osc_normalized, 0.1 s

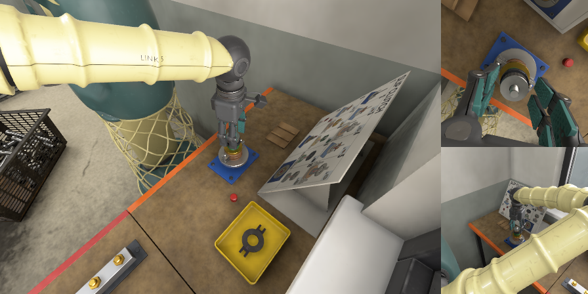R 601 22 141, 0 1 -100, 35 -94 0, 56. Base. Camera 874 -261 588, -47 40 -79, 71 70 -7

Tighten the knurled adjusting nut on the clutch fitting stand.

[0.000, 0.000, 0.000, 0.000, 0.000, 0.000, 0.72, 0.000, 0.000, 0.000]
